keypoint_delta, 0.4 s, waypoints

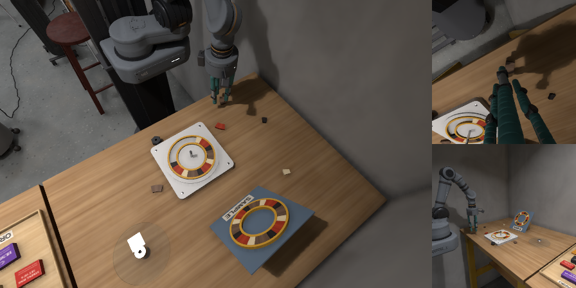R 25 632 528, 0 100 -1, 65 1 76, 36. Base. Camera 681, 2 89 46, 100 -2 0

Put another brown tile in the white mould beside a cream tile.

R513513525494501509508501495 B500500500
